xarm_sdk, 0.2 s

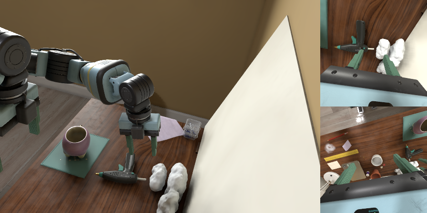R 498 5 299, 0 0 -100, 0 100 0, 110. L 689 294 111, 18 1 -98, 97 14 18, 58. Camera 848 -393 753, -15 82 -56, 96 27 13
right.set_servo_cartesian([498.3, 4.8, 299.3, -180.0, 0.1, 180.0])
right.set_gripper_position(850)
left.set_servo_cartesian([688.7, 294.4, 110.9, 169.6, 0.8, 97.8])
left.set_gripper_position(446)

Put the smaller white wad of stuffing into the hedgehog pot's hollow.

right.set_servo_cartesian([498.4, 4.7, 299.2, -180.0, 0.0, 180.0])
left.set_servo_cartesian([723.5, 291.3, 108.1, 167.3, 0.8, 96.6])
left.set_gripper_position(427)
